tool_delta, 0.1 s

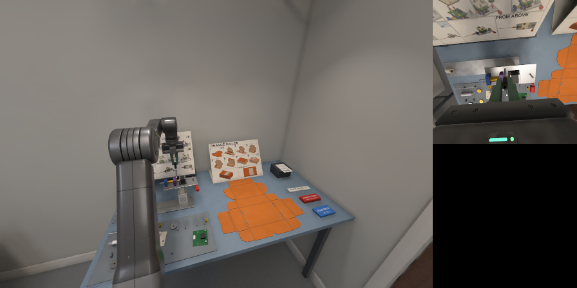R -236 427 713, 0 100 0, 97 0 25, 11. Camera 707, 0 40 92, 100 0 0

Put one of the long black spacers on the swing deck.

R500500501500500500489
